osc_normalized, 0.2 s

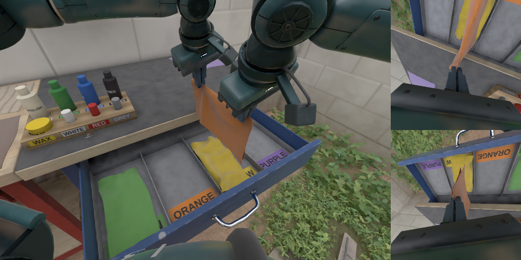R 408 -7 973, 41 3 -91, -67 69 -27, 2. L 534 116 972, 40 3 -91, -67 69 -27, 2. Base. Head 14 41. Camera 111 21 1176, 73 19 -66, 25 -97 0

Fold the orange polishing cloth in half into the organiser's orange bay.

[-0.001, -0.001, 0.002, 0.000, 0.000, 0.000, 0.92, 0.000, 0.000, 0.000, 0.000, 0.000, 0.000, 0.94, 0.000, 0.000, 0.000, 0.000, 0.000]
